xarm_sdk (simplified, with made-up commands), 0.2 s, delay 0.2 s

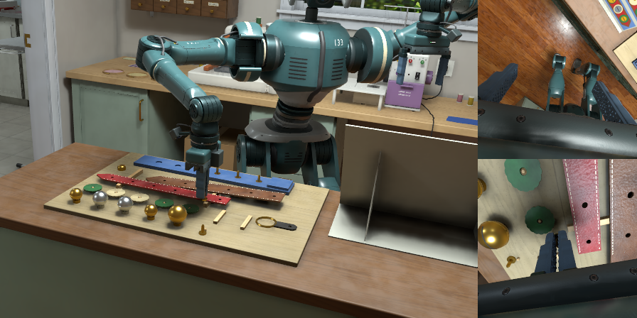R 471 -406 61, 0 0 -100, -85 53 -1, 5. L 364 204 322, 0 0 -100, 0 -100 0, 110. Base. Camera 1588 -613 581, -90 24 -35, 23 97 6
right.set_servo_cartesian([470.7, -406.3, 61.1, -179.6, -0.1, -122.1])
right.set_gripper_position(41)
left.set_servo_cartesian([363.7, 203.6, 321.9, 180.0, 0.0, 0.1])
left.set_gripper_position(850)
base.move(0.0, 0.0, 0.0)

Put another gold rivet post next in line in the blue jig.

right.set_servo_cartesian([372.2, -416.7, 70.7, -180.0, -0.1, -122.1])
right.set_gripper_position(3)
left.set_servo_cartesian([363.6, 203.7, 321.9, 180.0, 0.0, 0.1])
base.move(-0.2, 0.1, 0.0)
